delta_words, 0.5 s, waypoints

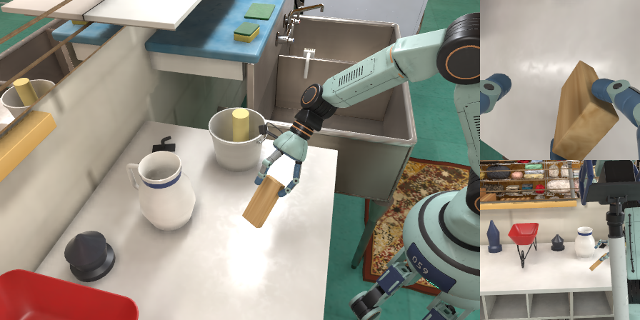R 71 707 649, -52 71 -48, 52 70 48, 76, tips 0 -55 146, 36 20 151, -37 20 151. Camera 832, -1 69 72, 100 1 0

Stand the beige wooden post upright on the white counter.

R left 38 up 22 near 14 ccw 22 close 15t500499500i495499500m505498499
